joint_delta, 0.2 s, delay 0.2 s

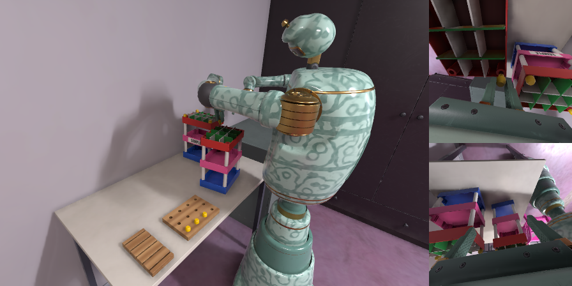R joints 86 82 -88 102 -90 90 -103, 398 -371 303, -1 50 -87, -100 -2 0, 110. L joints 94 -10 -91 62 -107 90 120, 453 -162 318, -7 -28 -96, 97 -24 0, 19. Torso joints 401. Base. Camera 4 827 679, 39 -82 -42, -89 -45 4

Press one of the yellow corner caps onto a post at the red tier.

L491504496507496492505481 B500500500
